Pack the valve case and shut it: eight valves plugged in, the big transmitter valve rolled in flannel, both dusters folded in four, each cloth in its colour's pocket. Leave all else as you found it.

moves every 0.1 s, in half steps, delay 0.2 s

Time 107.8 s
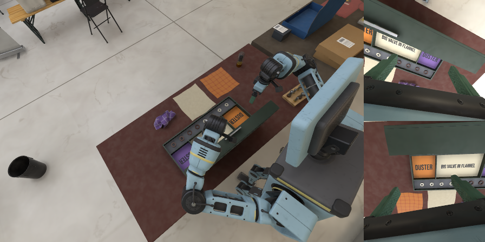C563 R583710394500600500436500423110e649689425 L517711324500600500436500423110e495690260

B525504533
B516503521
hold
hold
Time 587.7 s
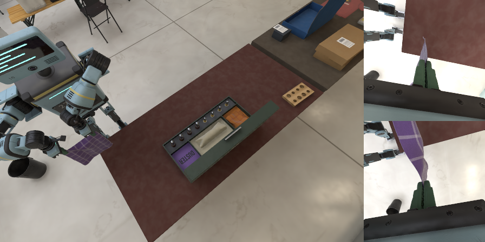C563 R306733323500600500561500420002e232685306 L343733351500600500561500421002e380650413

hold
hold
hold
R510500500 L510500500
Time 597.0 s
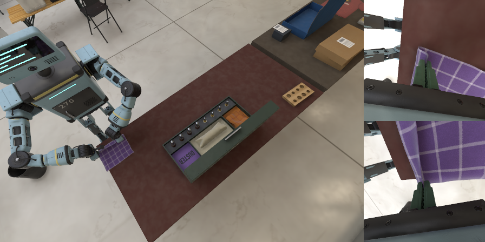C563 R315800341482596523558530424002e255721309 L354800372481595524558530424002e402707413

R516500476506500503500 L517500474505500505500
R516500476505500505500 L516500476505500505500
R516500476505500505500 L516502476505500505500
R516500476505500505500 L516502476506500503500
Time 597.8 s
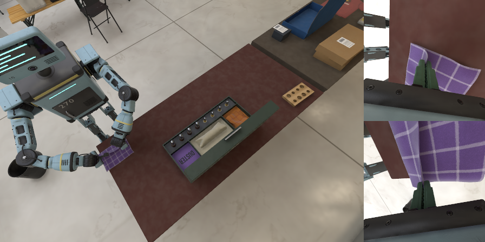C563 R322800331476592531556540427002e264722312 L362800361476592531556540427002e397713408

R516502476502500502500 L516502476502500502500
R516502476504500503500 L516504476504500503500
R517502474 L517502474
R517504474502500502500 L516502476502500500500
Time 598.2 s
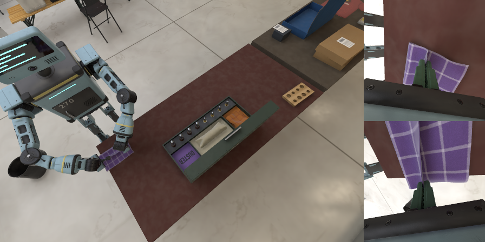C563 R326801326474591533555542428002e268723315 L365801356474590534555543428002e393716405

R516504476502500502500 L516504476502500500500
R516504476 L516506476502500500500
R517506474 L516506476
R516508476 L516506476
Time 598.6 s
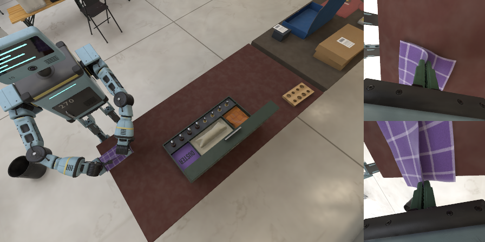C563 R329802320473589535554545429002e275724318 L369801351472589535555545429002e387719401

R513508482498500500500 L514508480498500500500
R511504486 L509506485
L505504493498500498500
R500502498
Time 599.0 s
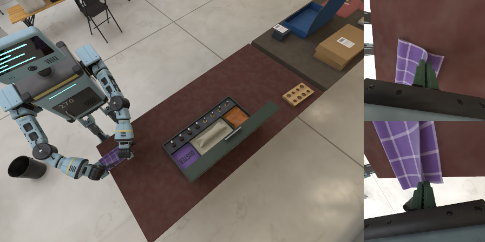C563 R333803316473590535554545429002e281725322 L372803346472589535555545429002e380722397

hold
hold
hold
R500500500498500498514 L500500500500500500515
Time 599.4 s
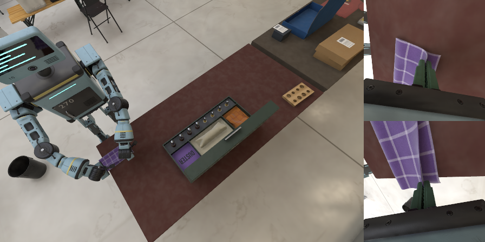C563 R333803315473590535554544429002e282726323 L373803345473590534555544429002e379723396

L500500500498500500513
R500498498496500497500 L500498500496500497500
R503498494495500495500 L502498498495500495500e514484502
R506498491487500492500 L505498493489500492500e521476506
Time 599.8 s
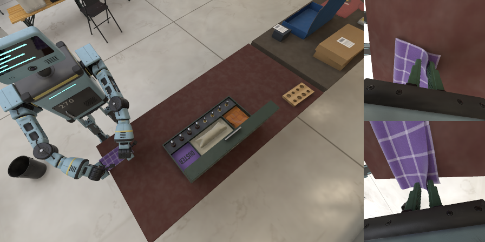C563 R333803315474590534555543428016e281726322 L373803345474590533555543428015e379723397

R511498486482500487500 L511498486484500487503e532472514
R513498484480500484500 L513498486482500487500e532476514
R513496484482500485504 L513498484480500486504
R513488486480500484500 L511490484480500486500
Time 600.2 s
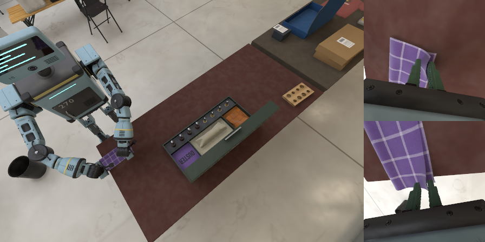C563 R335803312481595524558531425016e277723319 L374803343481595525558532425018e384718399

R508484491482500487500e473472479 L508486489482500487503
R503476494486500489500 L505478495484500487500
R501470496491500492505 L502472498487500492500
R500472500495506491500 L500468498490500496500
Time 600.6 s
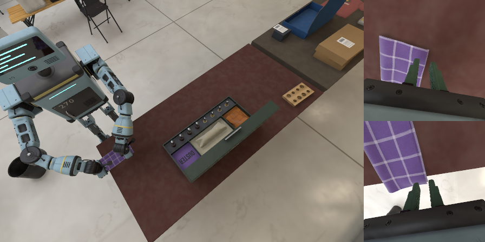C563 R337800310491599511560514422020e271719315 L377801340491599512560515422023e390712402

R500476502500512490503 L500464500490500498504
R496480501508518491500 L500460510487500504500e533462530
R489482502514524490500 L500456520484500509500e543460544
R483484505516526489500 L501458529486498510500
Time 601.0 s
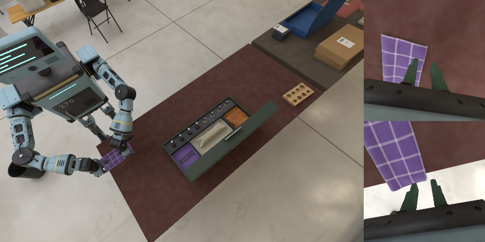C563 R337795310499600509556508418028e266715311 L377793341494600503561506421027e395705405

R479486504516526489505 L502462533488500510503
R475488502516526491500 L502464535490500508500
R475488502516528491500 L504464535490500508500
R473488501516528489500 L505472529493500507500
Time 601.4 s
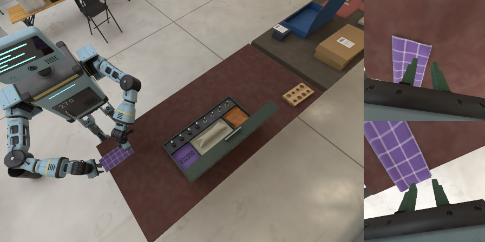C563 R333791310509598519540514410033e256715308 L377785347487599493561502421030e404698416

R473488501516526489505 L504482521495500503500
R471492501518526489500 L502492513498500502500
R476494500518526489500
R480496499518526491500
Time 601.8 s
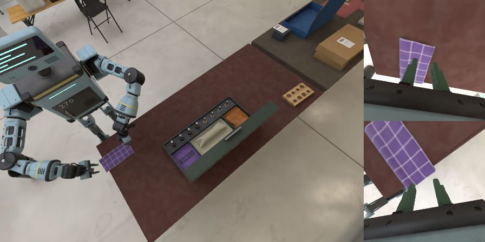C563 R328788311522594528523523405038e244716307 L378779353484598487561500421030e410694425

R484496501518526491504
R486500502521524494500 L500500500
R486504502525520498500
R486508500527518499500
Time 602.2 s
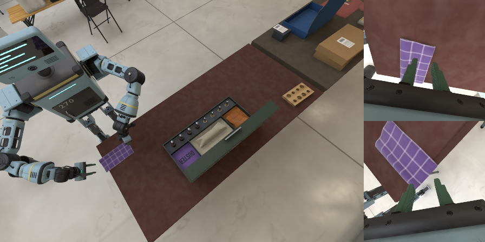C563 R323788311534587535506535406042e233718307 L378779353483598487561500421030e411694426

R486512502529518499503
R486516502529518499500
R488518500526518501500
R490520500526520501500
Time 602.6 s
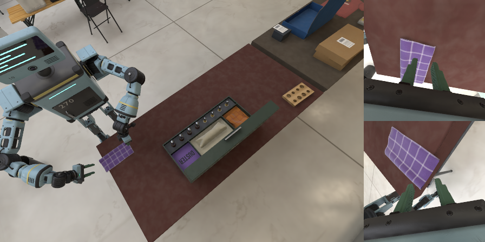C563 R320790311540579547493553416045e228722308 L378779353483598487561500421030e411694426

R490520500527520499504
R492520501527518499500
R493520503527518499500
R495520503527520499500
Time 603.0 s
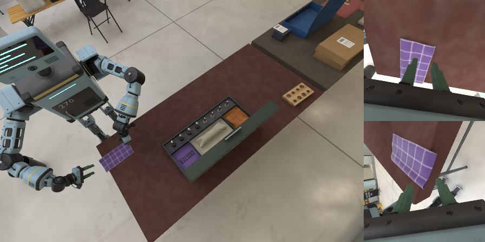C563 R318794311548568555482569430049e226727310 L378779353483598487561500421030e411694426

R495518503527518499500
R499516504528516493500
R501514506527514486503
R501516508525512484500
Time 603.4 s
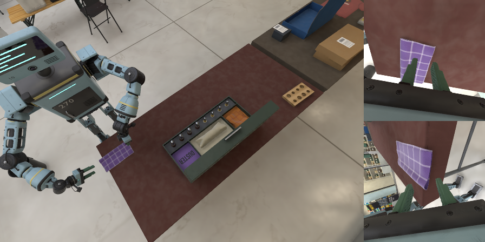C563 R317798311557556561475582448049e225733313 L378779353483598487561500421030e411694426

R503514507525512484500
R503516507527514484500
R503516507527514484500
R505516509527512484500
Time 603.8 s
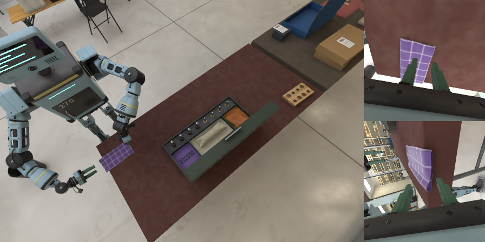C563 R317801313569533564482594471052e226743318 L378779353483598487561500421030e411694426

R507516509525512486505
R505514507520510489500
R503508505514508492497
R504504503507504495500
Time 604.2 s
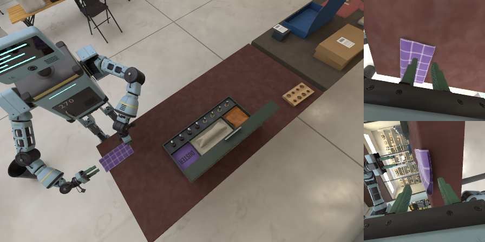C563 R318805315577516562489599488057e229750322 L378779353483598487561500421030e411694426

hold
hold
hold
hold
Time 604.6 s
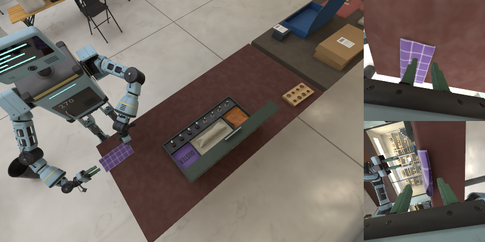C563 R319805315579511561492599493054e231753325 L378779353483598487561500421030e411694426

hold
R504500503500504500503
R509504508500508500497
R514508513500512498500
R520508514498516498491
R522508514498518500500e474506508
